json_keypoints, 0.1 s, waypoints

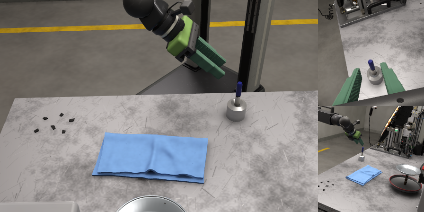R 560 515 162, -43 62 -66, 82 57 0, 40. Camera 1201 975 756, -50 -54 -68, -71 71 -4
{"arm": {"points": [612.4, 441.1, 240.5, 535.8, 498.3, 161.9, 584.9, 532.5, 161.8]}}

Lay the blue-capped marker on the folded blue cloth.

{"arm": {"points": [613.1, 440.0, 221.0, 535.8, 498.2, 144.0, 584.9, 532.5, 143.9]}}
